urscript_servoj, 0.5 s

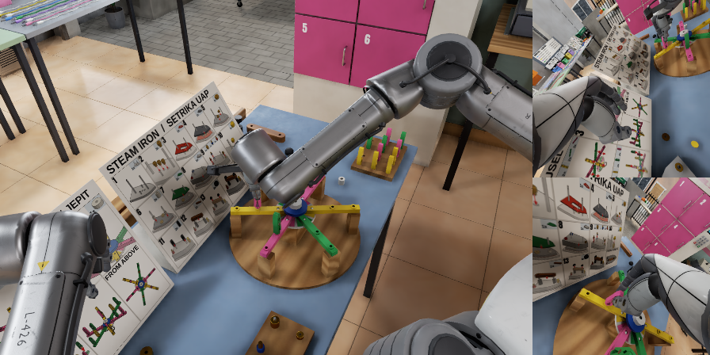R joints 117 8 -102 85 84 -84 130, 633 168 153, 5 -4 -100, 86 -50 6, 0, tips 17 39 134, 18 61 136, 7 49 68, -11 46 60. L joints 110 120 -103 119 109 -55 -6, 483 533 244, 0 0 -100, -92 40 0, 32, tips 15 -27 134, 25 -75 135, 7 -75 135, -11 -44 71. Torso joints 627. Base. Camera -8 464 804, 68 -34 -66, -46 -89 -2
servoj([2.0340, 0.1416, -1.7855, 1.4880, 1.4625, -1.4619, 2.2621]) # right
rq_move(255) # right
set_thumb([0.017, 0.039, 0.134]) # right
set_index([0.018, 0.061, 0.136]) # right
set_middle([0.007, 0.049, 0.068]) # right
set_ring([-0.011, 0.046, 0.060]) # right
servoj([1.9248, 2.0869, -1.8037, 2.0762, 1.9081, -0.9668, -0.1077]) # left
rq_move(176) # left
set_thumb([0.015, -0.027, 0.134]) # left
set_index([0.025, -0.075, 0.135]) # left
set_middle([0.007, -0.075, 0.135]) # left
set_ring([-0.011, -0.044, 0.071]) # left
set_torso([0.627])
set_base([0.000, 0.000, 0.0000])

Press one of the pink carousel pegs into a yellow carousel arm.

servoj([2.0235, 0.1348, -1.7917, 1.4817, 1.4557, -1.4570, 2.2628]) # right
rq_move(254) # right
set_thumb([0.021, 0.065, 0.123]) # right
set_index([0.022, 0.034, 0.122]) # right
set_ring([-0.011, 0.046, 0.061]) # right
servoj([1.9249, 2.0854, -1.8036, 2.0746, 1.9088, -0.9672, -0.1080]) # left
set_thumb([0.014, -0.026, 0.134]) # left
set_index([0.025, -0.074, 0.135]) # left
set_middle([0.007, -0.076, 0.135]) # left
set_base([0.000, 0.000, -0.0003])
